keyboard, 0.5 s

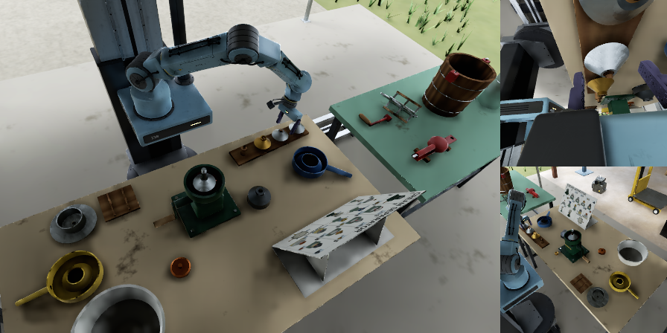R 213 899 923, -24 95 -20, 64 0 -77, 72. Base. Camera 973, 7 80 59, 100 -9 0

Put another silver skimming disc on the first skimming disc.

> d1 f8
